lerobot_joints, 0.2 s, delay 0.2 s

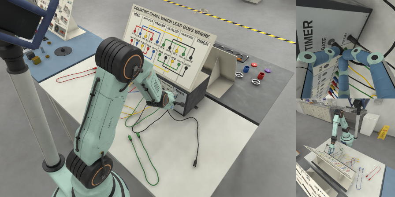R joints -2 16 131 158 21 36, 514 49 127, 69 15 -71, -72 24 -65, 7, tips 0 -21 147, 7 -1 141, -6 -1 141. Torso joints 280. Base. Camera -130 -355 925, 52 46 -72, 66 -75 0
{"j1.pos": -1.7, "j2.pos": 16.2, "j3.pos": 131.2, "j4.pos": 158.1, "j5.pos": 20.5, "j6.pos": 36.0, "grip.pos": 5, "thumb_x.pos": 0.0, "thumb_y.pos": -20.6, "thumb_z.pos": 147.0, "index_x.pos": 6.9, "index_y.pos": -1.4, "index_z.pos": 140.9, "middle_x.pos": -6.5, "middle_y.pos": -1.5, "middle_z.pos": 140.9, "t1.pos": 280.0, "forward.pos": 0.0, "left.pos": 0.0, "turn_left.pos": 0.0}

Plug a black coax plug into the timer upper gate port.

{"j1.pos": -1.9, "j2.pos": 17.2, "j3.pos": 129.8, "j4.pos": 158.1, "j5.pos": 20.1, "j6.pos": 36.2, "grip.pos": 9, "thumb_x.pos": 0.0, "thumb_y.pos": -19.3, "thumb_z.pos": 146.6, "index_x.pos": -10.9, "index_y.pos": -4.4, "index_z.pos": 128.9, "middle_x.pos": 11.0, "middle_y.pos": -4.8, "middle_z.pos": 129.3, "t1.pos": 280.0, "forward.pos": -0.1, "left.pos": 0.0, "turn_left.pos": 0.0}
